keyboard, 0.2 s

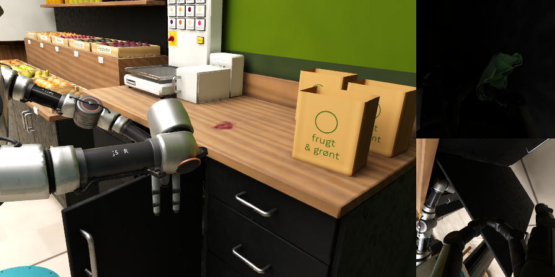R -109 377 754, -16 79 59, 20 61 -76, 0, tips 0 -7 144, 23 91 138, 0 7 146, -23 93 137. L -46 679 1378, 68 45 58, -35 89 -29, 0, tips 0 5 144, 23 -77 145, 0 -13 147, -23 -77 145. Base. Camera 1264, 1 34 94, 100 -2 0

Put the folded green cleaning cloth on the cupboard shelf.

L> a10 f19 s17 k3 j3 x1
